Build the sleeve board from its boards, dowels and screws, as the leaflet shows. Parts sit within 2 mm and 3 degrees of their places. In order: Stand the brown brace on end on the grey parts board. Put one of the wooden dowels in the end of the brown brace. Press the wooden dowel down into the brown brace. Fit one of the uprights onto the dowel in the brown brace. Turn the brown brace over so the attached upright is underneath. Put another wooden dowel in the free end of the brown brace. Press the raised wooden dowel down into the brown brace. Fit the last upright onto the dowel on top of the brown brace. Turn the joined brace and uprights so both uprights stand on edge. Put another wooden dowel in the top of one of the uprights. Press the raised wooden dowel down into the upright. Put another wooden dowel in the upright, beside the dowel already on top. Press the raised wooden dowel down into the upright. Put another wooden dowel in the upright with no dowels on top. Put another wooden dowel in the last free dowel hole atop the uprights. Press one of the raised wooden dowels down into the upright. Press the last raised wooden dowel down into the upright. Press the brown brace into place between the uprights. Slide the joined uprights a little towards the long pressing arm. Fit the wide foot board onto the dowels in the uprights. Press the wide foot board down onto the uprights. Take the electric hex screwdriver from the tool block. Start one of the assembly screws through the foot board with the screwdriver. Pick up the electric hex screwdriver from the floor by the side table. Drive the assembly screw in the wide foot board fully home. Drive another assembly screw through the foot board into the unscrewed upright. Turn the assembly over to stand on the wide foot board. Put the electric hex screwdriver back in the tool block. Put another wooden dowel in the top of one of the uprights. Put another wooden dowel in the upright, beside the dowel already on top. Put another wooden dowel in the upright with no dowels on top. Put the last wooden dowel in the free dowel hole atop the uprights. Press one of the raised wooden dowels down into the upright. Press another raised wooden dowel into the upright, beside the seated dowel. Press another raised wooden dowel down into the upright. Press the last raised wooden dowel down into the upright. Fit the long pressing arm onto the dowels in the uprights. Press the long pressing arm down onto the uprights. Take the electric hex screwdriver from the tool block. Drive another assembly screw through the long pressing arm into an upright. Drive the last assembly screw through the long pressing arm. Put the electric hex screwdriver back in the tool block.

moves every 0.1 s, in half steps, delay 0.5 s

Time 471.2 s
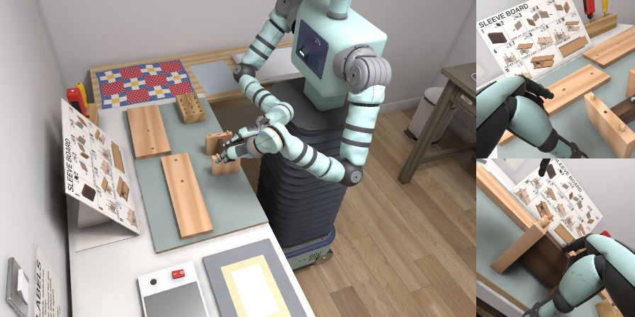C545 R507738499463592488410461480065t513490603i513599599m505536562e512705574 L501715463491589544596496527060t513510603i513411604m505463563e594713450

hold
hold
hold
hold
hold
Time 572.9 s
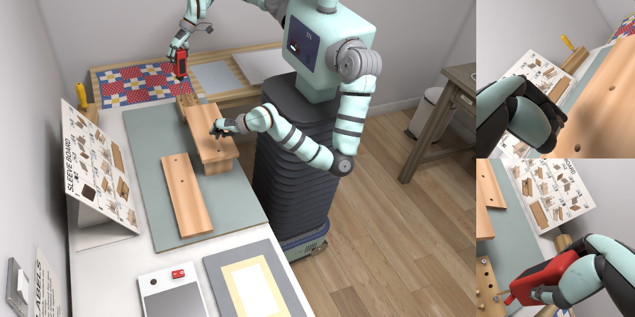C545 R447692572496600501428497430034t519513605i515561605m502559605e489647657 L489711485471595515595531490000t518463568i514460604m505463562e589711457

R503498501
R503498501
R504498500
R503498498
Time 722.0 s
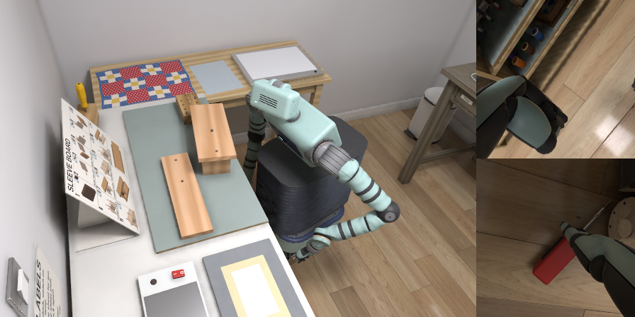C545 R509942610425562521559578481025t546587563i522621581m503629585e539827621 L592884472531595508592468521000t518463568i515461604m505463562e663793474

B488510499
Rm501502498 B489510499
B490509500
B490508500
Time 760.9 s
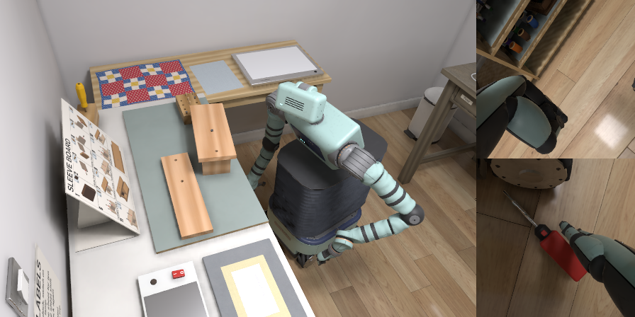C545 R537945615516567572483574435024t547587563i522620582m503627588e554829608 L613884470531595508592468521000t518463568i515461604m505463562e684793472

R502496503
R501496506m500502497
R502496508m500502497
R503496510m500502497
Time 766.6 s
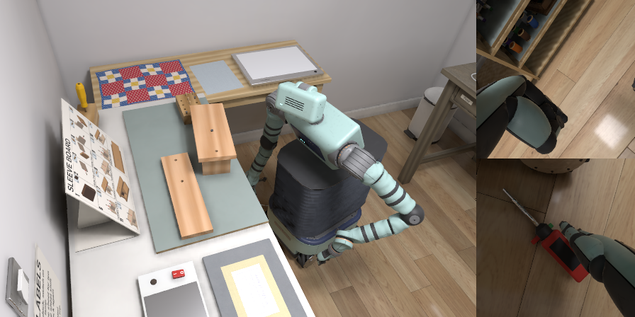C545 R539946625516567572483574435024t547587563i522620581m503627589e552829611 L613884470531595508592468521000t518463568i515461604m505463562e684793472

R501498506
R502498508
R502496508
R502494508m501501498
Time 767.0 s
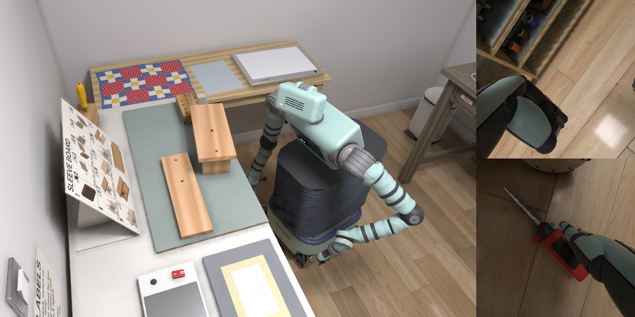C545 R539946626516567572483574435024t547587563i522620581m503627588e552829611 L613884470531595508592468521000t518463568i515461604m505463562e684793472

R502494508m501501498
R502494508m501501497
R504494507m500500497
R504494507
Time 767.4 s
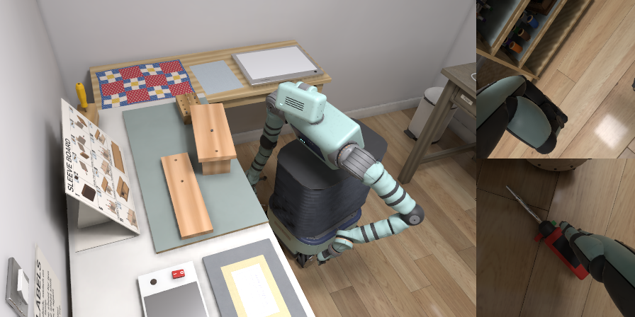C545 R539946627516568572483574435025t547587563i522620581m503629586e553828612 L613884470531595508592468521000t518463568i515461604m505463562e684793472

R501494506m500498500
R501494506m501501497
R500494504m501499501
R500496504
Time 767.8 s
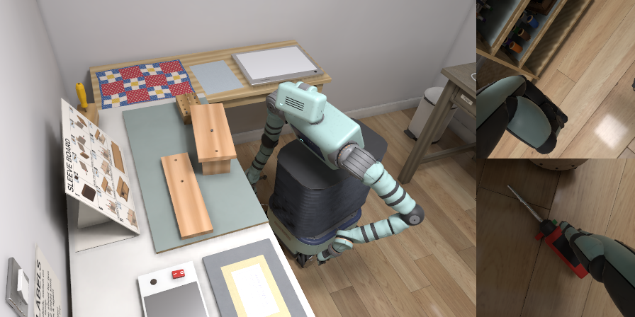C545 R539945629516568572483574435025t547587563i522620581m504630585e554828614 L613884470531595508592468521000t518463568i515461604m505463562e684793472

R501496506m500498503
R502494508m500498503
R502496508m500498504
R500496507
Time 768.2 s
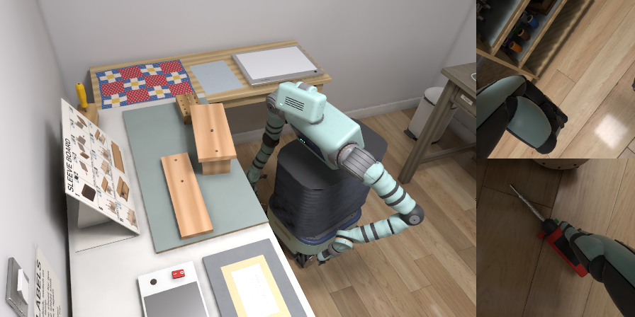C545 R540944630516567572483574435026t547587563i522620581m504630582e556828616 L613884470531595508592468521000t518463568i515461604m505463562e684793472

R500496507m500497504
R502496508m499496505
R502496508m499495506
R502496508m499495506
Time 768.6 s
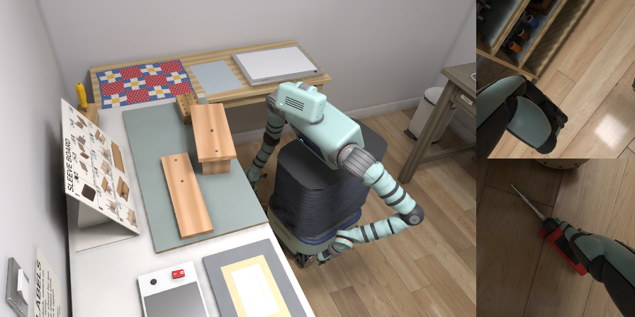C545 R540944631516568572483574435026t547587563i522620581m504631582e557827617 L613884470531595508592468521000t518463568i515461604m505463562e684793472

R502496508m500497504
R501498509m500497504
R501498509m500497504
R501498506m499497504
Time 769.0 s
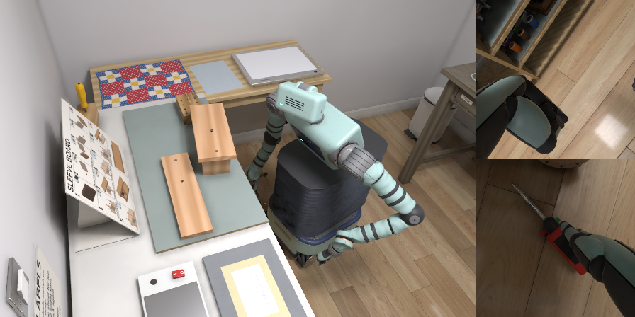C545 R540943632516568572483573434025t547587563i522620581m504630584e558827619 L613884470531595508592468521000t518463568i515461604m505463562e684793472

R501498506
R502498508m499497503
R502500508m499498502
R501500506
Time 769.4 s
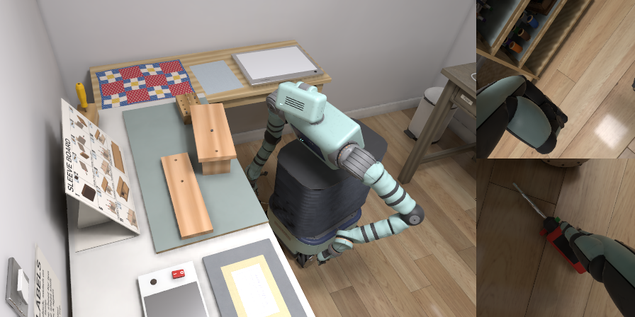C545 R540943634516568571483573434025t547587563i522620581m504629586e558826620 L613884470531595508592468521000t518463568i515461604m505463562e684793472

R502498503
R501498502m499500500
hold
Rm499501499
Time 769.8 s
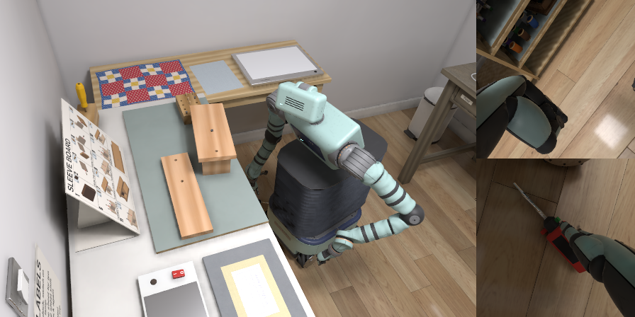C545 R541943635516568571483573434024t547587563i522620581m504627588e559826621 L613884470531595508592468521000t518463568i515461604m505463562e684793472

hold
Rm499501499
Rm500501499
hold
Rm500501499
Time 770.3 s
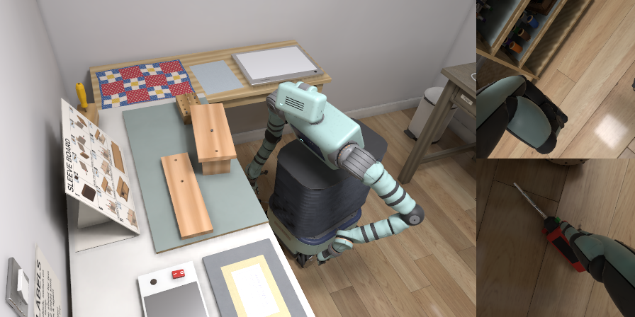C545 R541942636516568572483574434025t547587563i522620581m503628586e559826621 L613884470531595508592468521000t518463568i515461604m505463562e684793472

hold
Rm500500499
Rm500501499
Rm500500499
R501498502m501500500
Rm500499501
R500496504
hold
R502496503
R502496503
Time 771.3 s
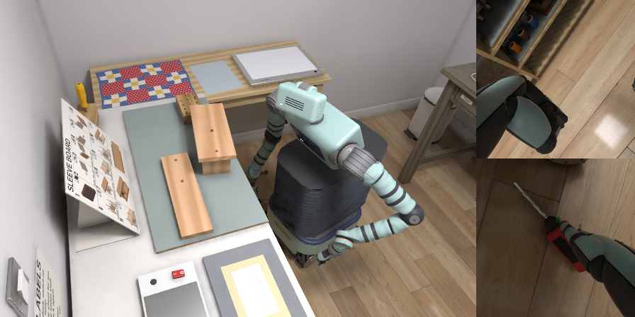C545 R541943636516567572483574435025t547587563i522620581m503630585e558826621 L613884470531595508592468521000t518463568i515461604m505463562e684793472

R500496504
hold
R501496502
hold
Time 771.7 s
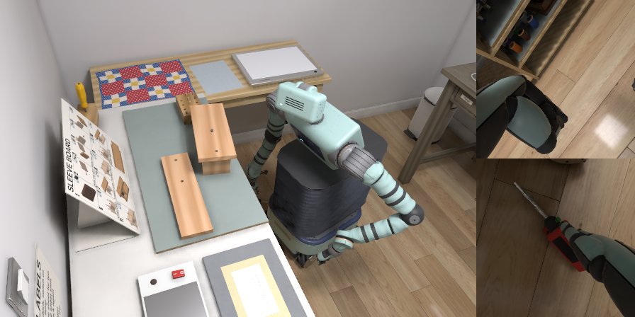C545 R541942636516567572483574435025t547587563i522620581m503629585e559826622 L613884470531595508592468521000t518463568i515461604m505463562e684793472

hold
hold
hold
hold
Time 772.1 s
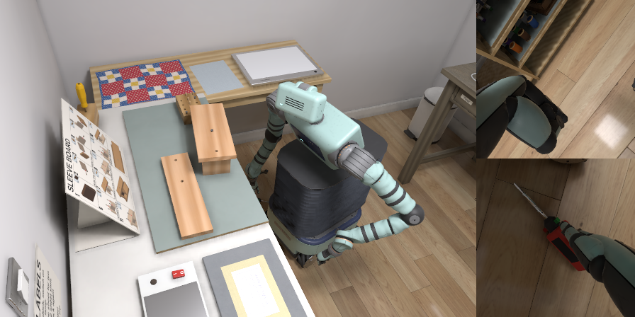C545 R541942637516567572483574435025t547587563i522620581m503629585e559826622 L613884470531595508592468521000t518463568i515461604m505463562e684793472

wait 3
R502498499
R505498497
R507496496
R508496493
R508496493
R509496495
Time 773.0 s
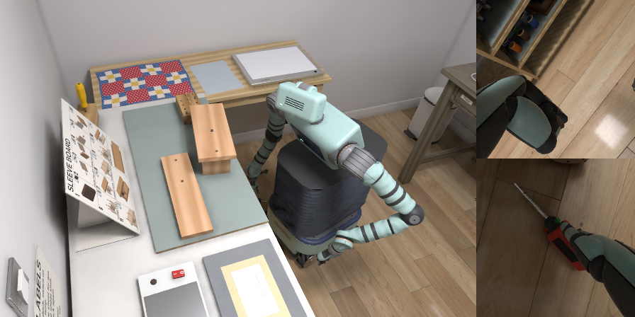C545 R541942637516567572483574435025t547587563i522620581m503629585e559826622 L613884470531595508592468521000t518463568i515461604m505463562e684793472

R510498494
R510498494
R509498495
R509498495
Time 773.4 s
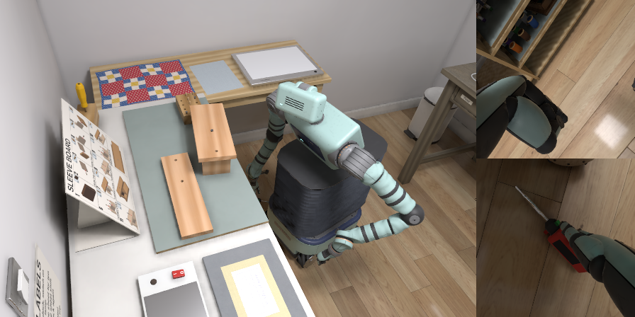C545 R543942636516567572483574435025t547587563i522620581m503629585e561826622 L613884470531595508592468521000t518463568i515461604m505463562e684793472

R509500495
R511500496
R511498496
R510498497
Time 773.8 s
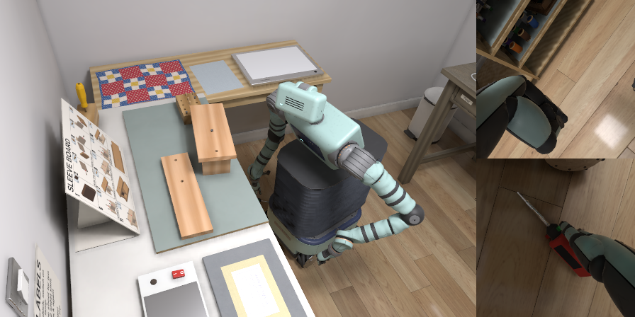C545 R545941634516567572483574435025t547587563i522620581m503629585e563825622 L613884470531595508592468521000t518463568i515461604m505463562e684793472

R510500497
R511500496
R511500496
R510500497
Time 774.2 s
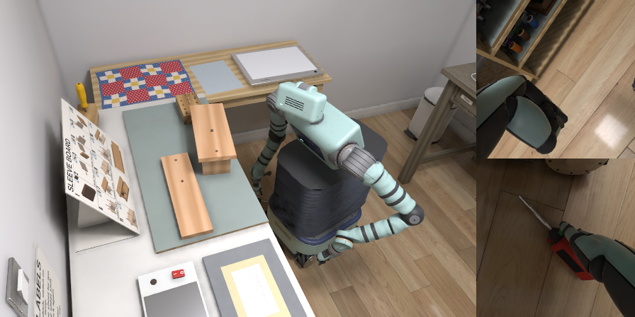C545 R547942633516567572483574435025t547587563i522620581m503629585e565825622 L613884470531595508592468521000t518463568i515461604m505463562e684793472

R510500497
R511500496
R511500496
R510502497
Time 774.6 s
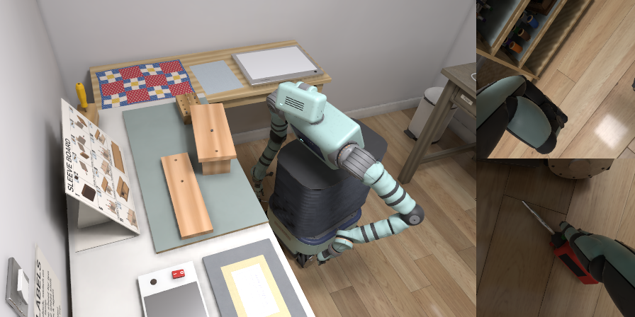C545 R549942632516567572483574435025t547587563i522620581m503629585e566826621 L613884470531595508592468521000t518463568i515461604m505463562e684793472

R510502497
R509504495
R505506497
R503508501
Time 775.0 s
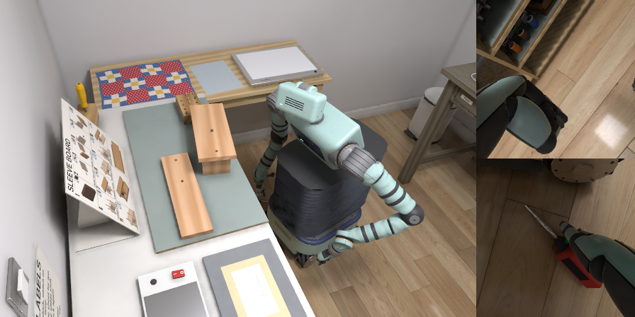C545 R551943631516567572483574435025t547587563i522620581m503629585e567826620 L613884470531595508592468521000t518463568i515461604m505463562e684793472

R500510500
R500506500
R500502500
R501500502
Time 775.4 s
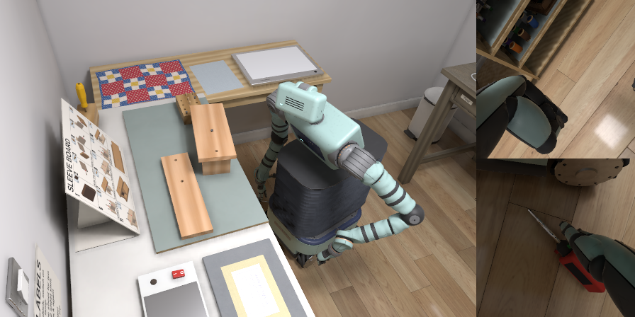C545 R553944631516567572483574435025t547587563i522620581m503629585e566826618 L613884470531595508592468521000t518463568i515461604m505463562e684793472

hold
R499498503
R500498504
R502498503
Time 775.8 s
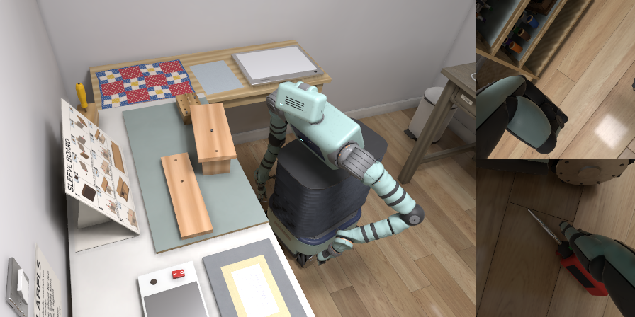C545 R553946631516567572483574435025t547587563i522620581m503629585e563827616 L613884470531595508592468521000t518463568i515461604m505463562e684793472

R502498503
R500498504
hold
R499498503
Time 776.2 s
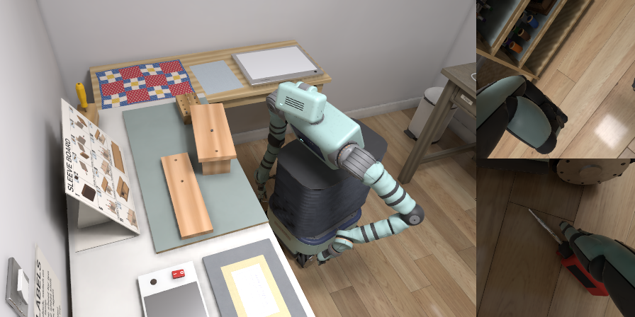C545 R553946631516567572483574435025t547587563i522620581m503629585e562827616 L613884470531595508592468521000t518463568i515461604m505463562e684793472

hold
R500496504
hold
R500496504
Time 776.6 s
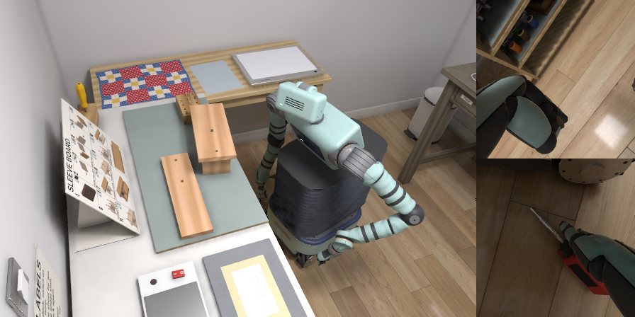C545 R554946632516567572483574435025t547587563i522620581m503629585e562827616 L613884470531595508592468521000t518463568i515461604m505463562e684793472

Rm501499501
R502498503
R502496503
R500496504
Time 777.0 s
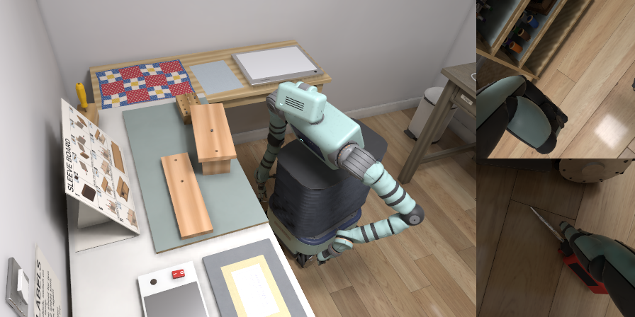C545 R554946633516567572483574435025t547587563i522620581m503629585e562827616 L613884470531595508592468521000t518463568i515461604m505463562e684793472

hold
R501496502
R500496504m499500500
R500496504
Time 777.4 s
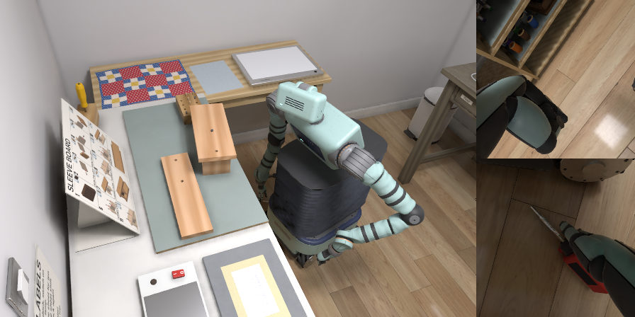C545 R554945633516567572483574435025t547587563i522620581m504629586e563827617 L613884470531595508592468521000t518463568i515461604m505463562e684793472

R501496502
R501496502
R499496503
hold
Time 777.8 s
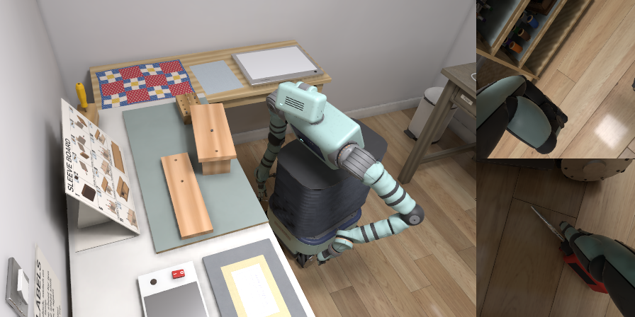C545 R554945634516567572483574435025t547587563i522620581m504629586e563827618 L613884470531595508592468521000t518463568i515461604m505463562e684793472

R501498502
R502498503
R499496503
hold
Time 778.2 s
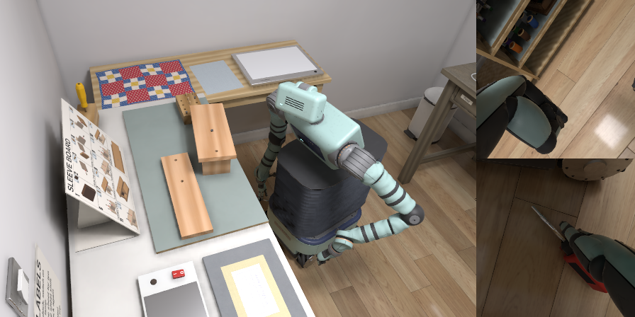C545 R554945635516567572483574435025t547587563i522620581m503629586e564826619 L613884470531595508592468521000t518463568i515461604m505463562e684793472

hold
hold
hold
hold
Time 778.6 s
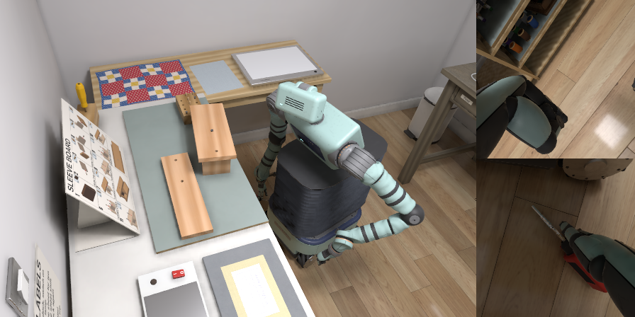C545 R554945635516567572483574435025t547587563i522620581m503629586e564826619 L613884470531595508592468521000t518463568i515461604m505463562e684793472

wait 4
R502494499
R501488497
R499480494
R499472494
R499466491500496500500
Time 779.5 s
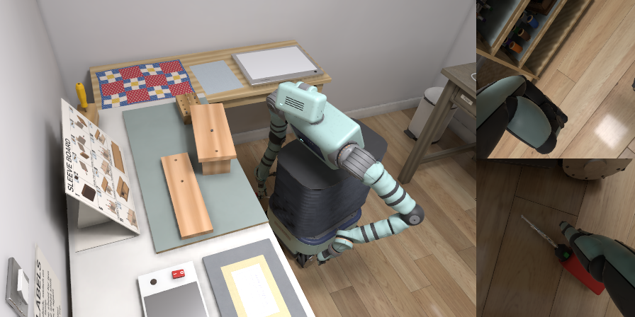C545 R554945635516567572483574435025t547587563i522620581m503629586e564826619 L613884470531595508592468521000t518463568i515461604m505463562e684793472

R498466489500492500500
R495478487500482500500e511490519
R494494485500472500500
R495500484500468500500
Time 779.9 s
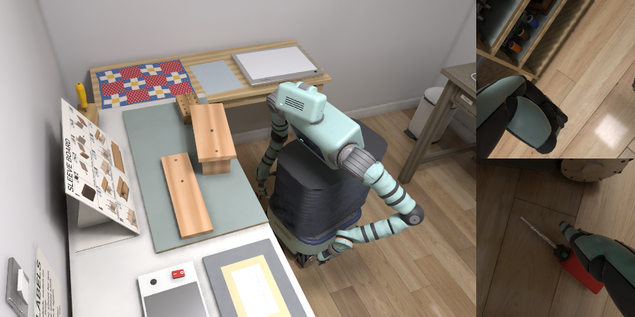C545 R554941634516567572483574435025t547587563i522620581m503629586e570824623 L613884470531595508592468521000t518463568i515461604m505463562e684793472

R493502483499466498500
R491502484497466499500
R494502485497466499500
R494502485499468498500
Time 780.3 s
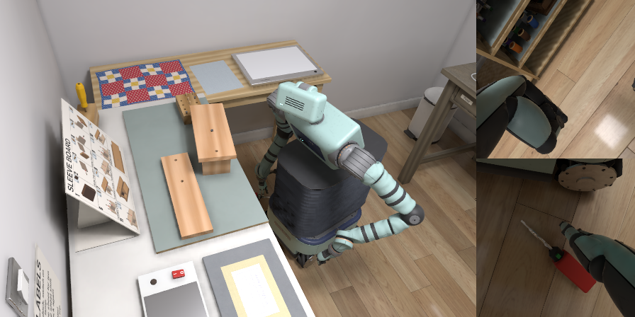C545 R552936631506567574492574433025t547587563i522620581m503629586e574822627 L613884470531595508592468521000t518463568i515461604m505463562e684793472

R494500485500468500500
R494500485498468501500
R494502485497468499500
R492502486499466498500
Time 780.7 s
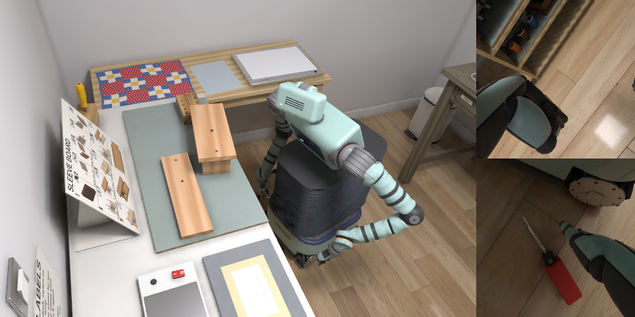C545 R550937627490568573508573433025t547587563i522620581m503629586e572822627 L613884470531595508592468521000t518463568i515461604m505463562e684793472

R492500486499466498500
R492500486499468498500
R492500486499468498500
R492502486497468499500
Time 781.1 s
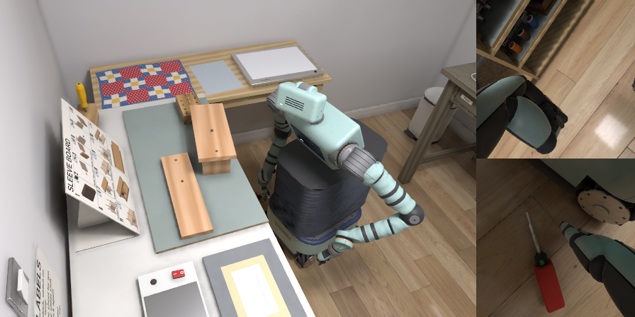C545 R548938622470569566527573437025t547587563i522620581m503629586e571822627 L613884470531595508592468521000t518463568i515461604m505463562e684793472

R492502486498468501500
R492502486500468500500
R492500486499466498500
R490500487497466499500
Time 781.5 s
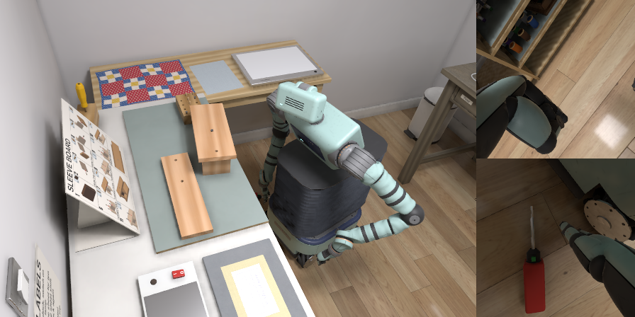C545 R546938619457569558542572445025t547587563i522620581m503629586e568823627 L613884470531595508592468521000t518463568i515461604m505463562e684793472

R490502487497468499500
R491502489499468498500
R491502489499468498500
R490502487499468498500
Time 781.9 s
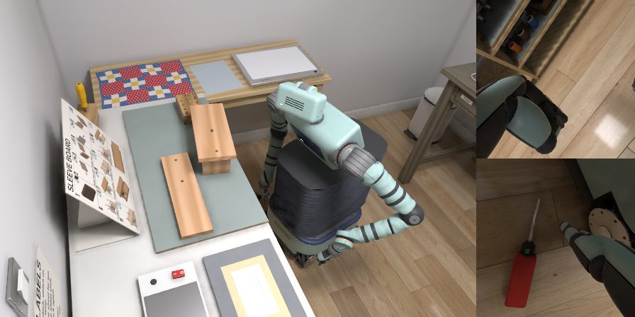C545 R544939615444570545555572457025t547587563i522620581m503629586e565823627 L613884470531595508592468521000t518463568i515461604m505463562e684793472

R490500487499468498500
R491500489498470501500
R494500490498476501500
R495498491499484498500
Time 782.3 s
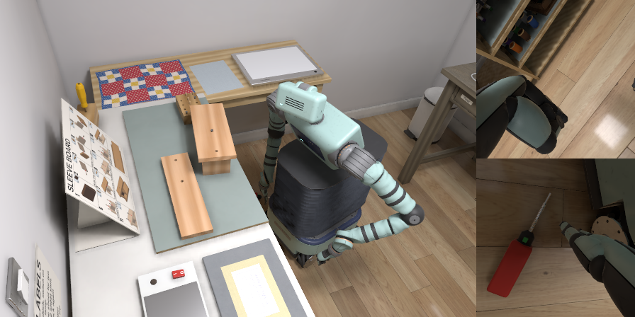C545 R542940610434571526566571474025t547587563i522620581m503629586e561824627 L613884470531595508592468521000t518463568i515461604m505463562e684793472

R495498496499490498500
R499498498500494500500
hold
R500498500
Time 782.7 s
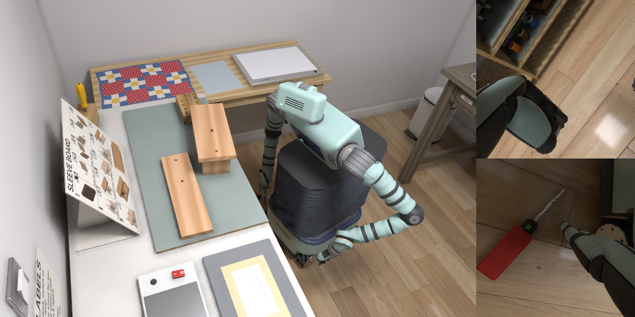C545 R541940607430571511570570487025t547587563i522620581m503629586e558824627 L613884470531595508592468521000t518463568i515461604m505463562e684793472

hold
hold
Rt511492503i499499502m500499501
Rt525468515i498496504m500495503
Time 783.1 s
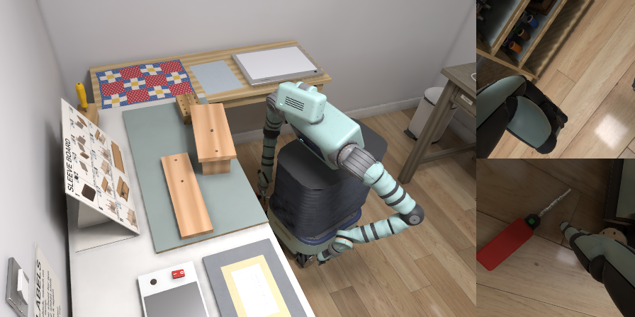C545 R540940606430571506571570492025t547587563i522620581m503629586e557824627 L613884470531595508592468521000t518463568i515461604m505463562e684793472

Rt519439528i496492507m500492504
Rt490415532i496491506m500488503
Rt450410517i497494504m500489501
Rt448434501m500493500
Rt461463491m500495500
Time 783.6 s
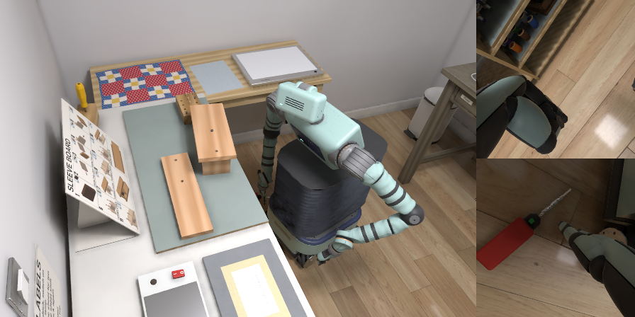C545 R540940606430571506571570492031t557580566i522619583m503627587e557824627 L613884470531595508592468521000t518463568i515461604m505463562e684793472

hold
Rt496494495
Rt497498497 B494500499
Rt497499498 B481501496
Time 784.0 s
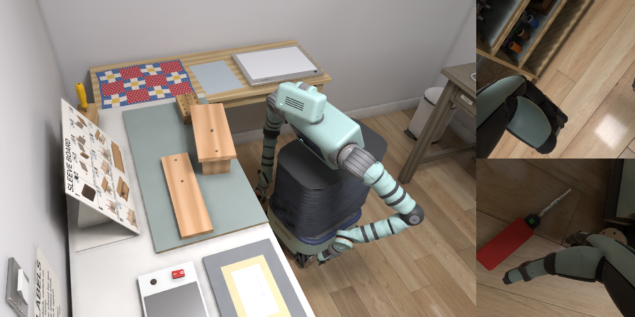C545 R540940606430571506571570492081t524478595i518611590m503613590e557824627 L613884470531595508592468521000t518463568i515461604m505463562e684793472

Rt498500499 B466502492
B455502490
B453502490
B457502491
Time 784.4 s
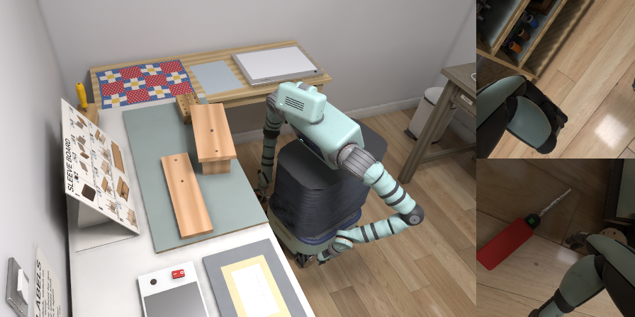C545 R541941607431572507571570492081t515469589i517610590m503611591e558824628 L614884470532594508592467521000t518463568i515461604m505463562e684793473

B468502493
B483501496
hold
hold
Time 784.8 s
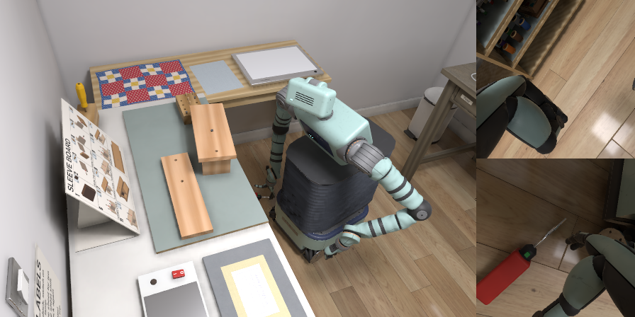C545 R557940618430571508570570490081t513469589i517610590m503611591e575824639 L627884480531595507593468518000t518463568i515461604m505463562e697793480

hold
hold
hold
hold
